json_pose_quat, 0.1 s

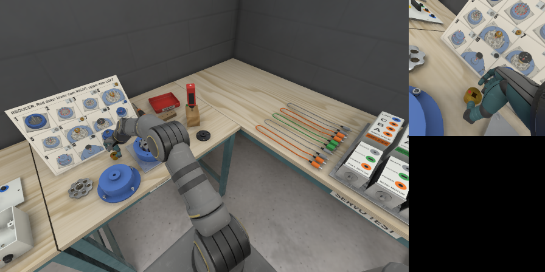R 659 71 30, -6 24 -97, 97 25 1, 27, tips 13 12 91, 13 67 92, 5 37 62. Base. Camera 1 105 670, 52 -47 -71, -67 -75 0
{"arm": {"position": [0.659, 0.071, 0.030], "rotation": [0.098, -0.606, -0.785, -0.079], "gripper": 0.027, "thumb": [0.013, 0.012, 0.091], "index": [0.013, 0.067, 0.092], "middle": [0.005, 0.037, 0.062]}, "base": [0.000, 0.000, 0.000]}

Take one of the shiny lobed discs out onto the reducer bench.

{"arm": {"position": [0.655, 0.060, 0.057], "rotation": [0.097, -0.620, -0.775, -0.081], "gripper": 0.026, "thumb": [0.013, 0.013, 0.091], "index": [0.014, 0.065, 0.091]}}
